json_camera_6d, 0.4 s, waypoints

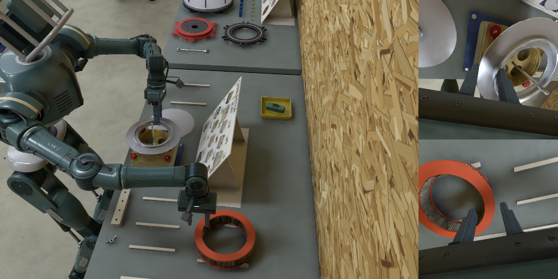R -33 252 1314, 1 73 69, -99 -7 8, 42. L -193 -83 1610, -2 90 44, -10 44 -89, 32. Base. Camera 2019, -1 -73 -68
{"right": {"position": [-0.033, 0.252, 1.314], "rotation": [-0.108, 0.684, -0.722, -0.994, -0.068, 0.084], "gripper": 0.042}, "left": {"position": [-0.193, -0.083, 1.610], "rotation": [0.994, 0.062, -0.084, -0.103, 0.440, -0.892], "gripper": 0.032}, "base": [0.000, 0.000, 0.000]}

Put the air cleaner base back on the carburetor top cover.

{"right": {"position": [-0.033, 0.252, 1.314], "rotation": [-0.108, 0.684, -0.722, -0.994, -0.068, 0.084], "gripper": 0.042}, "left": {"position": [-0.193, -0.076, 1.615], "rotation": [0.994, 0.062, -0.085, -0.103, 0.435, -0.895], "gripper": 0.000}, "base": [0.000, 0.000, 0.000]}
